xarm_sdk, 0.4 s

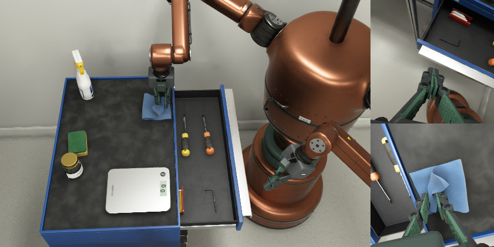R 487 -419 131, 0 0 -100, 69 -73 0, 20. L 515 115 163, 36 -24 -90, -57 -82 0, 0. Camera 1183 295 1369, -45 -38 -81, -67 74 2
right.set_servo_cartesian([487.3, -418.6, 130.8, 179.9, 0.1, 43.5])
right.set_gripper_position(121)
left.set_servo_cartesian([515.5, 115.4, 163.5, -180.0, -25.6, -34.5])
left.set_gripper_position(0)

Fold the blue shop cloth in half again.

right.set_servo_cartesian([487.2, -418.4, 136.9, 180.0, 0.0, 43.4])
right.set_gripper_position(158)
left.set_servo_cartesian([515.7, 115.4, 163.4, -180.0, -25.6, -34.5])
